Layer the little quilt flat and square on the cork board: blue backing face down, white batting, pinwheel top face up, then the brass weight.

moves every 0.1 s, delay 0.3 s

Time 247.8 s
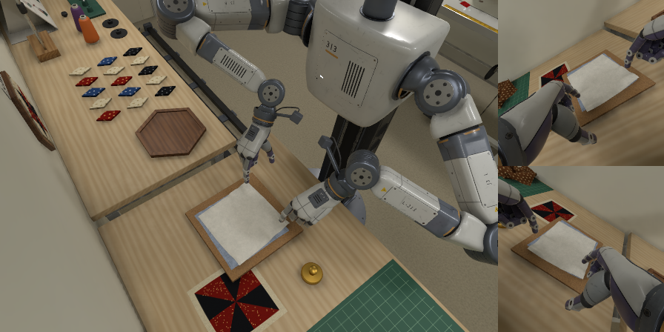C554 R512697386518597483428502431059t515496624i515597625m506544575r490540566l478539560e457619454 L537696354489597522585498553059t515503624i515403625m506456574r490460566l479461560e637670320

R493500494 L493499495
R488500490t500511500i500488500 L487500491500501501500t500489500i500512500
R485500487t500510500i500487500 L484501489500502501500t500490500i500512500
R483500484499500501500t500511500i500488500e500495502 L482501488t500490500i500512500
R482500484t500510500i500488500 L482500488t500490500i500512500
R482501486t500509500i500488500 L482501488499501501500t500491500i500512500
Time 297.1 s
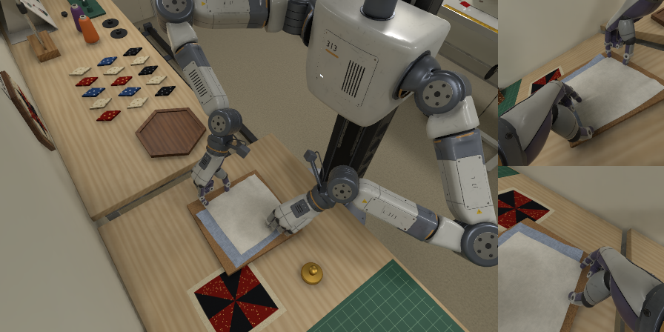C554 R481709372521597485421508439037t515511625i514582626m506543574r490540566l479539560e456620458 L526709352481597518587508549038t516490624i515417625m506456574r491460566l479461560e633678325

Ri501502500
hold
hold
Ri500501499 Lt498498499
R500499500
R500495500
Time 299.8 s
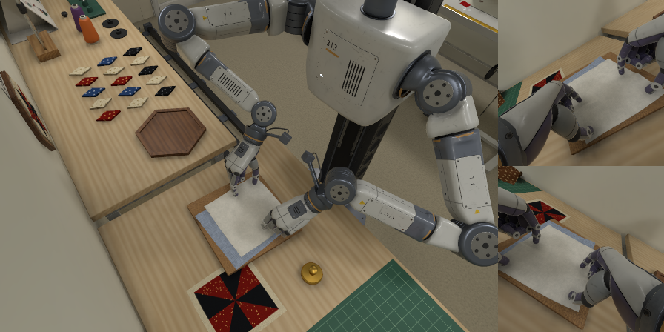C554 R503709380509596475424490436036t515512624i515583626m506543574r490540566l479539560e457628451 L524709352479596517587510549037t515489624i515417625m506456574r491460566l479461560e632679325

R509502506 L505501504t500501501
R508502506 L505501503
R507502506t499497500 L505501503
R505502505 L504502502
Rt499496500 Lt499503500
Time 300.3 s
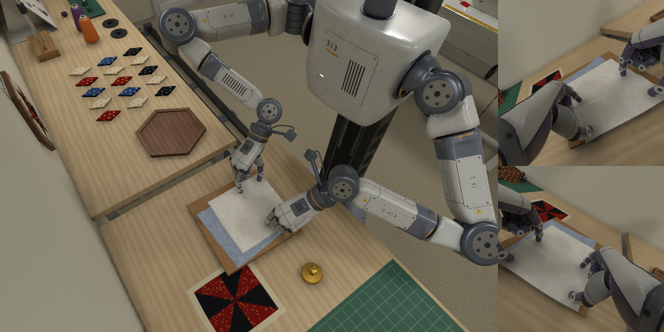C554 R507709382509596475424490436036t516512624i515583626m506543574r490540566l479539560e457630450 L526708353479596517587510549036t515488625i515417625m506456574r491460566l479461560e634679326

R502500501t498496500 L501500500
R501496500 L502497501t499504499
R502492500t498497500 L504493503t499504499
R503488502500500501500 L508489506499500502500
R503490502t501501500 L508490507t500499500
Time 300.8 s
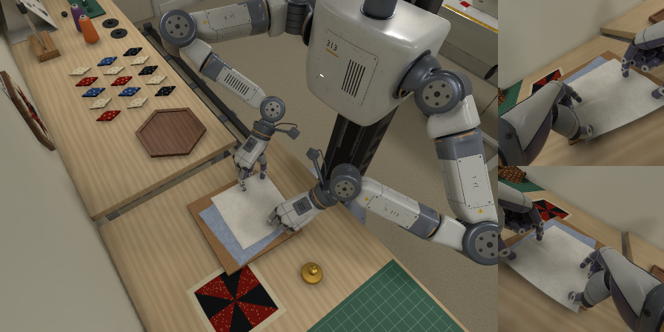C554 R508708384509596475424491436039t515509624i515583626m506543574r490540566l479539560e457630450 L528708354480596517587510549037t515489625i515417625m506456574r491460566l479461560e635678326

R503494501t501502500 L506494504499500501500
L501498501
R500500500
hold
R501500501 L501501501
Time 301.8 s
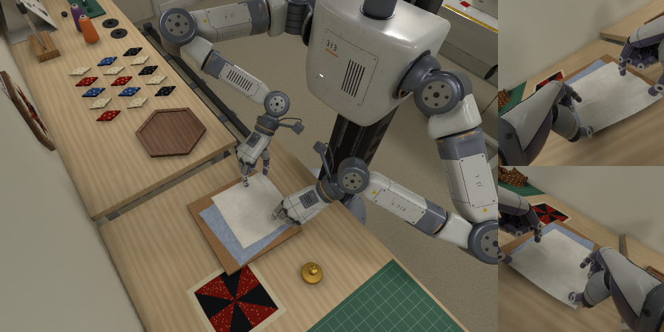C554 R512705386506596473424487436038t515510624i515583626m506543574r490540566l479539560e459630446 L532705357475596514586515549038t515490624i515417625m506456574r491460566l479461560e640677326

R503511502e528479462 L504512502499500502500
R499510501e515493482 L500510501
R497508500 L497506501
R496504499e505495495 L496503498
R497501498 L497501496
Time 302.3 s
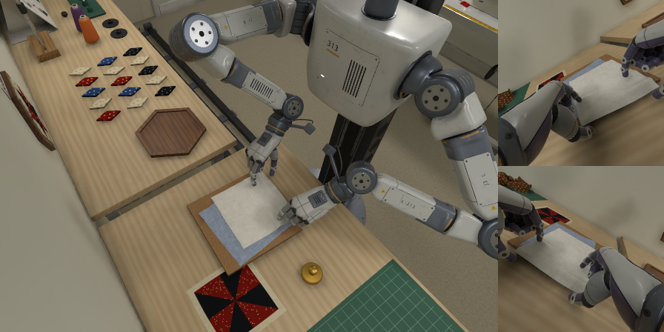C554 R515710388500595467426478437038t515510624i515583626m506543574r490540566l479539560e473617423 L534710358469595511585522548038t515490624i515417625m506456574r491460566l479461560e646677329

R496500497500500501500 L496500496
R496500497e502495500 L495499497
R495499497t500501500 L495498498
R496498498e497497505 L496498498
R497496497500500500500e492499508 L497496497
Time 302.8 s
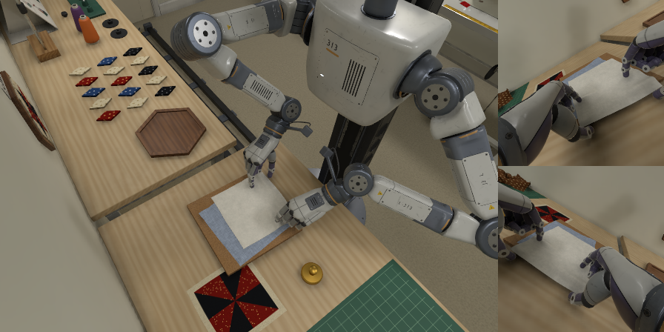C554 R514711387500595467426478437038t515510624i515583626m506543574r490540566l479539560e474614422 L532711357470595511585522548038t515490624i515417625m506456574r491460566l479461560e644678329

R498495498501500499500e491500511 L497496498501500499500
R497494498e491499512 L497495498
R496494498501500499500e490499514 L497495498501500499500
R496494497501500498500e490498515 L496495497501500498500
R496495496501500498500e491498514 L496495498501500498500
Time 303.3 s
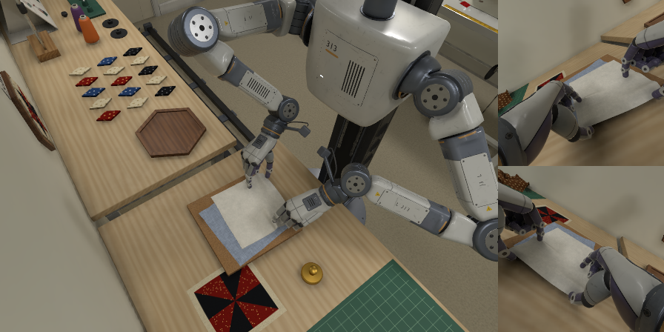C554 R512708386501595469425479437037t515511624i515583626m506543574r490540566l479539560e471613426 L531709356471595512585520548038t515490624i515417625m506456574r491460566l479461560e642678328

hold
hold
L500500499
hold
hold
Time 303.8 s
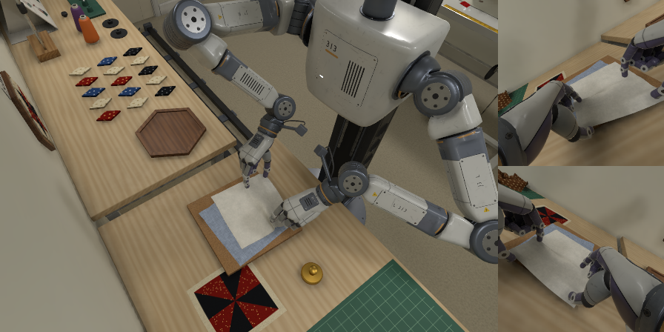C554 R511707385503595470425482436037t515511624i515583626m506543574r490540566l479539560e468613431 L530707355472595513586518548038t515490624i515417625m506456574r491460566l479461560e640678327

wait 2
Li503505500
Li503503501
Li503503501
Li502503501
Li502503501
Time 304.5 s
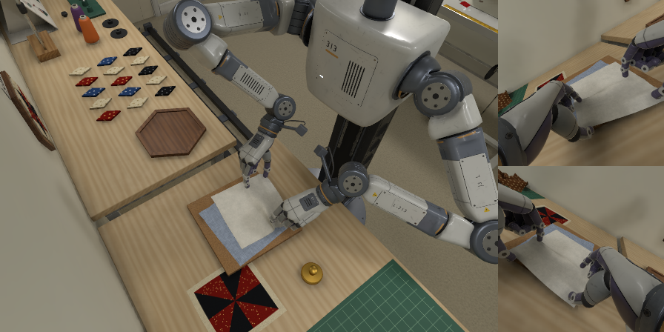C554 R511707385502595470425482436037t515511624i515583626m506543574r490540566l479539560e468613431 L530707355472595513586518548036t515490624i517420626m506456574r491460566l479461560e640678326

Li502503501
Li502503501
Li502503500
Li502504500
Li501504500
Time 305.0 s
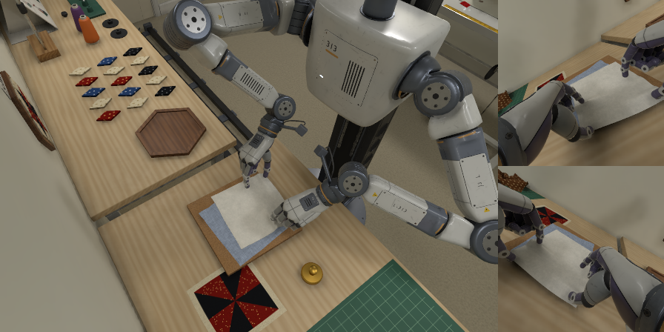C554 R511707385502595470425482436037t515511624i515583626m506543574r490540566l479539560e468613431 L530707355472595513586518548034t515490624i520424627m506456574r491460566l479461560e640678326

hold
Li500504500
Li500504500
L499500500501500497500i500504500
L497501499503500494500i499505499
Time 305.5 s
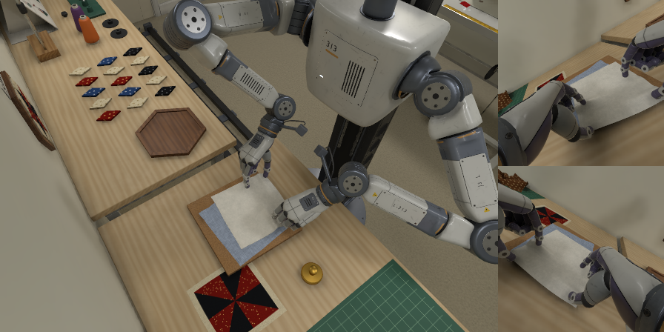C554 R511707385502595470425482436037t515511624i515583626m506543574r490540566l479539560e468613431 L530707355472595513586518548032t515489624i522430628m506456574r491460566l479461560e640678326

L496502498505500491500i499505499
L496503498506500490500i499505499
L496502498506500490500i500504499
L497502498506500490500i500504499
L497501498505500490500i500504499
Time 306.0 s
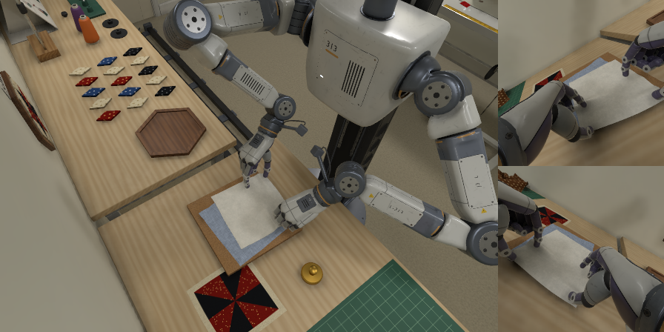C554 R511707385502595470425482437037t515511624i515583626m506543574r490540566l479539560e468613431 L529708355480597517587509549028t515489624i521437627m506456574r491460566l479461560e634678325

L498502499504500491500
L499501500503500494500i500503500
L500501500
hold
hold
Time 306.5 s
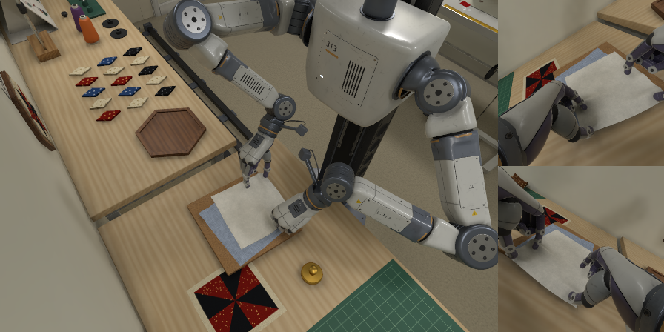C554 R511707385502595470425482437037t515511624i515583626m506543574r490540566l479539560e468613431 L528709355496597526587490549025t515489624i521443625m506456574r491460566l479461560e627677323

hold
R501499501501500499500e496502505 L501497501499500502500
R502498503e494505508 L503493501498500504500
R504498505501500498500e493507509 L506490503496500507500
R505497505501500498500e494507508 L509490504495500509500
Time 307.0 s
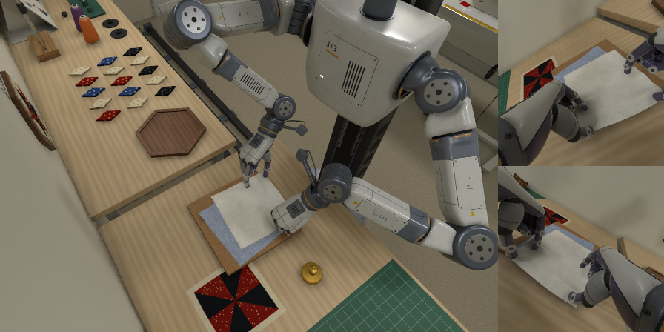C554 R511707385503595470425482436037t515511624i515583626m506543574r490540566l479539560e468613431 L528708355496596526586490549024t515489624i521445626m506456574r491460566l479461560e627677323

R505497504502500498500 L511492506494500510500
R505499504 L511496506495500509500
R503499502501500499500 L509499506496500508500
R502500501501500499500 L508500504497500506500
hold
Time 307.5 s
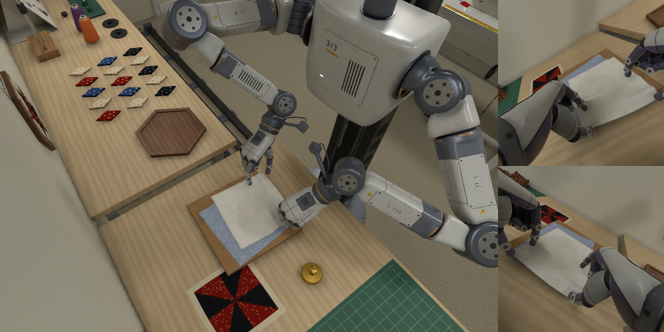C554 R513706387505596472424486436037t515511624i515583626m506543574r490540566l479539560e465615434 L532704356483597519587506549024t515490624i521445626m506456574r491460566l479461560e636676324

R500500501
hold
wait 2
Lt500492501i499497500
hold
Lt500492501i499493502
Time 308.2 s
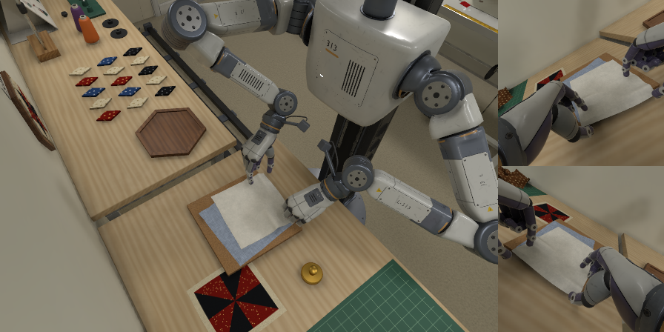C554 R513706388506596473424487436037t515511624i515583626m506543574r490540566l479539560e465615434 L534704357478596516586512549024t515489624i521445626m506456574r491460566l479461560e640675325

Lt501492500i499493501
Lt501491500i500493501
Lt501491500i500493501
Lt501492500i500493501
Lt501491499i500493501
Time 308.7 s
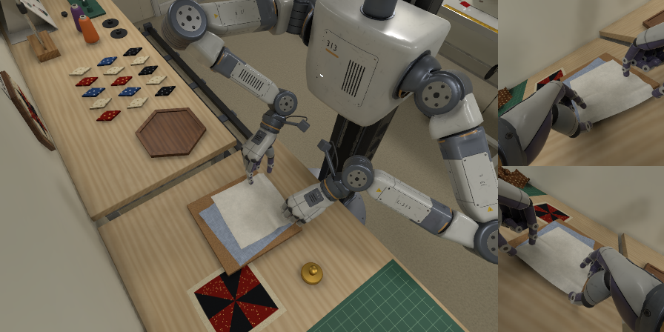C554 R513706388506596473424487436037t515511624i515583626m506543574r490540566l479539560e465615434 L534704357478596516586512549015t516475625i520435627m506456574r491460566l479461560e640675325

Lt501494499i500493500
Li501493500
Li500493500
Li500493500
Li500493500
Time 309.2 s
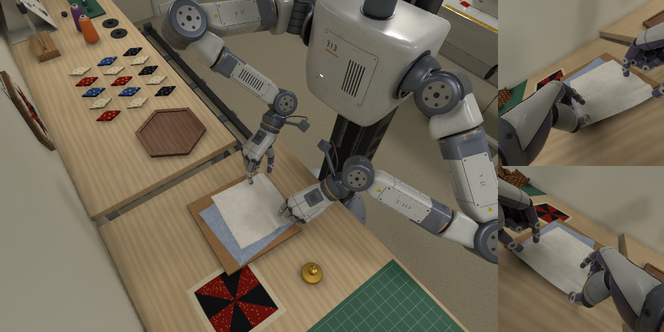C554 R513706388506596473424487436037t515511624i515583626m506543574r490540566l479539560e465615434 L534704357478596516586512549011t517466624i520423628m506456574r491460566l479461560e640675325

Rt501511500i502507500 Li500493500
Li500493499
Rt501510500i503507500 Li500493499
Rt501509500i503507499 Li500493499
Rt501509500i503507499 Li501493499
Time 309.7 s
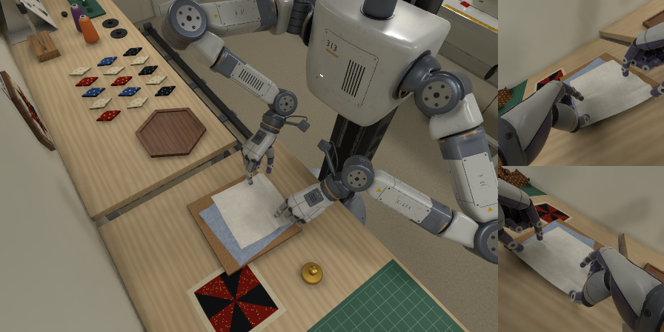C554 R513706388506596473424487436032t516519625i517588626m506543574r490540566l479539560e465615434 L534704357478596516586512549016t518465624i520413628m506456574r491460566l479461560e640676325

Rt501509500i503507499 Li501493499
Rt501509499 Li500493498
Ri501503500 Lt500499500i500493498
Ri500502500 Li500493498
Rt500502500i500502500 Li500493498
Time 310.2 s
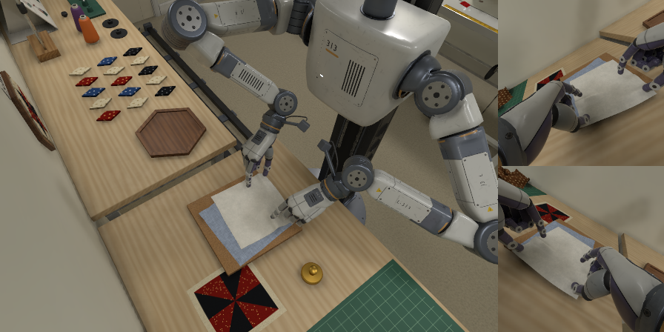C554 R513706388506596473424487436023t518534624i521599625m506543574r490540566l479539560e465615434 L534704357478596516586512549022t518465624i521400626m506456574r491460566l479461560e640675325

Ri500503499 Li500494498
Li501494498
hold
Li501495498
Li501497499
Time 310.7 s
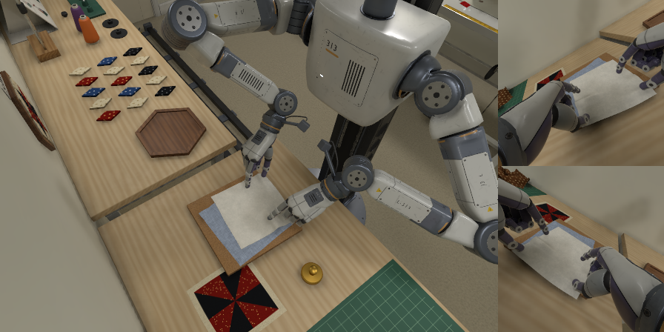C554 R513706388506596473424487436022t518536624i522603624m506543574r490540566l479539560e465615434 L534704357478596516586512549026t518464624i521390623m506456574r491460566l479461560e640675325

Lt501499500i501497499
Li500497499
Li500497499
Lt499501500
Li500497499
hold
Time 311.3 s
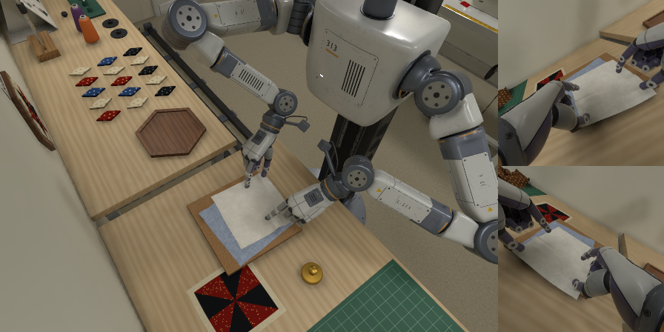C554 R513706388506596473424487436022t518536624i522603624m506543574r490540566l479539560e465615434 L534704357478596516586512549029t518464624i523383619m506456574r491460566l479461560e640675325

Lt500501500
Lt501501500i501495497
Li501495497
Lt501500500
Lt501500500i500498499
Lt501500500
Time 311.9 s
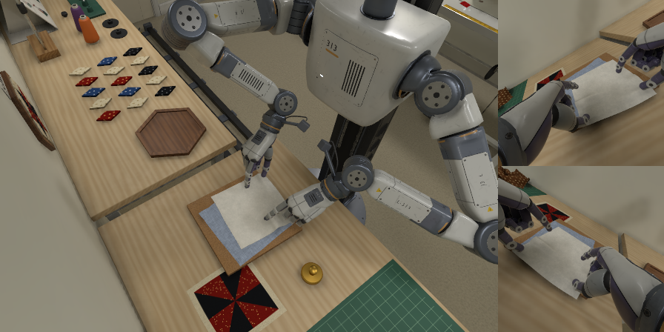C554 R513706388506596473424487436022t518536624i522603624m506543574r490540566l479539560e465615434 L534704357478596516586512549033t518465624i523378616m506456574r491460566l479461560e640675325

R500501499 L500502499
R499503499 L500506496499500501500
R499506499 L500509495i500499500
R498508499 L499510497
R499508499 L499509499i500499499
R500507500 L499508500i500498499
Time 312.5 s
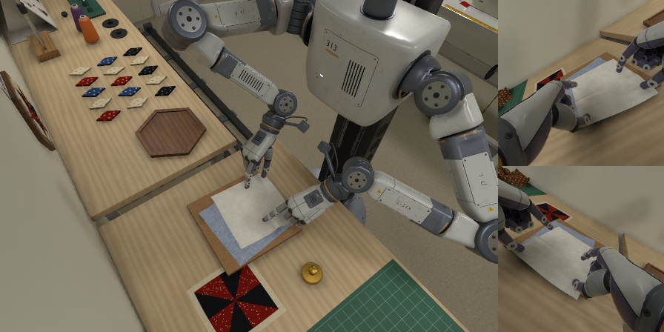C554 R513707387506596473424487436022t518536624i522603624m506543574r490540566l479539560e465616434 L534706356477596515586513549034t519465624i523376615m506456574r491460566l479461560e641675326

R500505501 L500506500
R500503500
R497501498 L499501499i500501500
R495501496 L497501497
R492501494 L495501496
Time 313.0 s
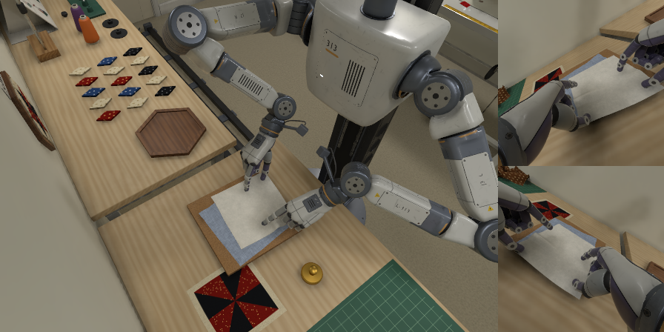C554 R513709387506596473424487436021t518537624i522603624m506543574r490540566l479539560e465618434 L533709356477596515586513549034t520465624i523375614m506456574r491460566l479461560e642676327

R492501494 L495501496i500502502
R492501495 L495501497
R493501496e494502509 L496502497i500500501
R493501496e493506511 L496502497t500501500i500499499
R494501496e492508512 L497501498i500498498
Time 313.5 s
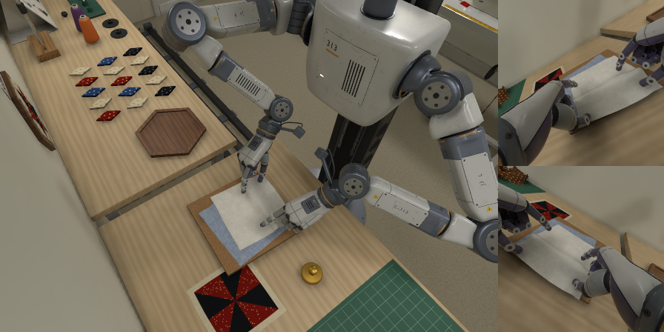C554 R510709385506596473424487436021t518537624i522603624m506543574r490540566l479539560e464617435 L532709355477596515586513549033t520465624i523377616m506456574r491460566l479461560e640677326

R496501497 L497501498t499500500
R498501498 Lt500499500i500497499
hold
Li500498498
hold
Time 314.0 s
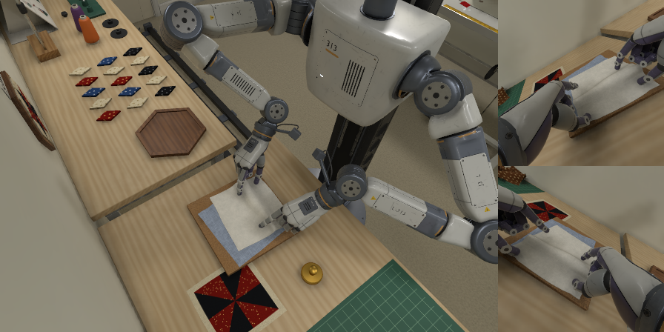C554 R508709384506596473424487436021t519537624i522603624m506543574r490540566l479539560e462619439 L530709354477596515586513549032t521465624i523378616m506456574r491460566l479461560e639677326

Li500501501
R500501500499500501500 L500501499502500498500t500501500i500502502
R500502500 L499502499503500495500i500501501
R500502500499500501500 L499501499503500494500i500499499
R500502500499500501500 L499501500503501495500t500501500i500498498
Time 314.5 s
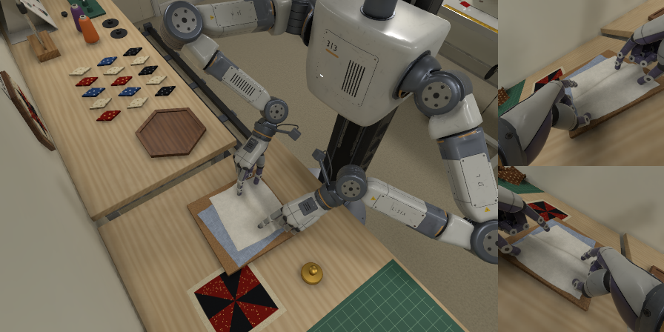C554 R508709384506596473424486436021t518537624i522603624m506543574r490540566l479539560e462619439 L530709354478596516586512549032t521464624i523377616m506456574r491460566l479461560e639677326

Li500497498
L499501500501500499500i500497498
hold
Lt500501500
hold
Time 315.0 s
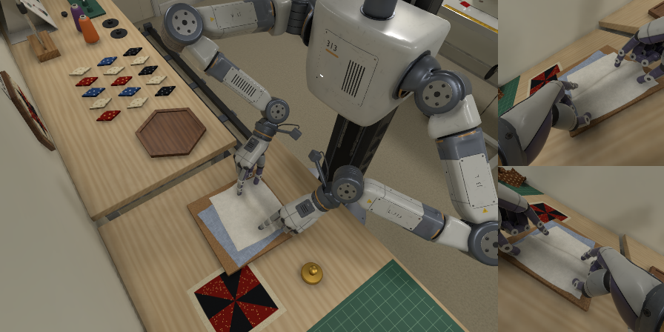C554 R508709384505596471425484436021t519538624i522603624m506543574r490540566l479539560e462620439 L530710354484597520587504549031t522464623i523379617m506456574r491460566l479461560e636677325

Lt501500500
hold
L499501499
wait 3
Ri500493501
Ri501493502
Ri503495501
Ri502493501
Ri502493501
